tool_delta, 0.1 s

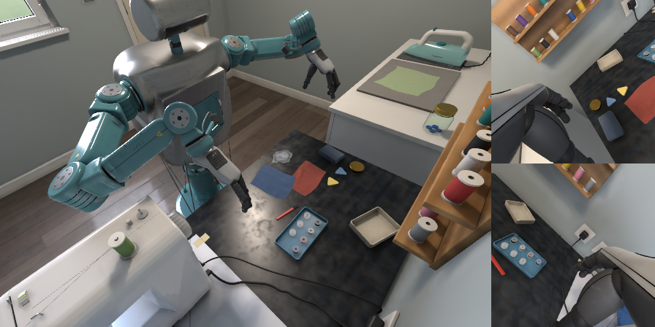R -79 471 361, 0 100 0, 72 0 -69, 96, tips 15 -12 123, 21 106 124, 4 106 125. L 231 434 779, 0 100 0, -72 0 69, 91, tips 15 12 123, 19 -106 124, 4 -82 122. Camera 693, -6 71 70, 100 9 0

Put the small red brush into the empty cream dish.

L500500500500500500480i497500500m502539457
